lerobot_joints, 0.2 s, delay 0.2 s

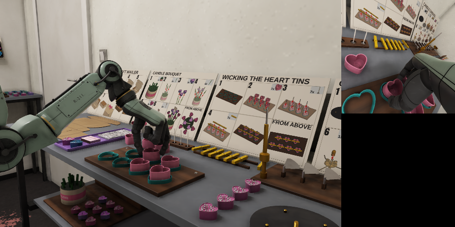R joints -2 3 120 -29 -97 43, 538 -72 51, 0 0 -100, 63 -78 0, 30, tips 19 22 149, 19 88 150, 8 54 76, -13 52 67. Torso joints 670. Base. Camera -26 -736 329, 68 71 -19, 72 -70 0
{"j1.pos": -1.8, "j2.pos": 2.7, "j3.pos": 119.6, "j4.pos": -28.9, "j5.pos": -96.9, "j6.pos": 42.7, "grip.pos": 26, "thumb_x.pos": 19.5, "thumb_y.pos": 21.6, "thumb_z.pos": 148.5, "index_x.pos": 19.2, "index_y.pos": 88.2, "index_z.pos": 149.7, "middle_x.pos": 8.3, "middle_y.pos": 53.7, "middle_z.pos": 76.2, "ring_x.pos": -13.4, "ring_y.pos": 51.8, "ring_z.pos": 67.3, "t1.pos": 669.9, "forward.pos": 0.0, "left.pos": 0.0, "turn_left.pos": 0.0}

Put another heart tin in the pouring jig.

{"j1.pos": -1.7, "j2.pos": 2.3, "j3.pos": 119.4, "j4.pos": -28.9, "j5.pos": -96.3, "j6.pos": 43.0, "grip.pos": 13, "thumb_x.pos": 19.6, "thumb_y.pos": 31.2, "thumb_z.pos": 147.3, "index_x.pos": 20.6, "index_y.pos": 78.4, "index_z.pos": 148.4, "middle_x.pos": 8.3, "middle_y.pos": 53.2, "middle_z.pos": 76.4, "ring_x.pos": -13.4, "ring_y.pos": 51.8, "ring_z.pos": 67.2, "t1.pos": 669.9, "forward.pos": -0.1, "left.pos": 0.0, "turn_left.pos": 0.0}
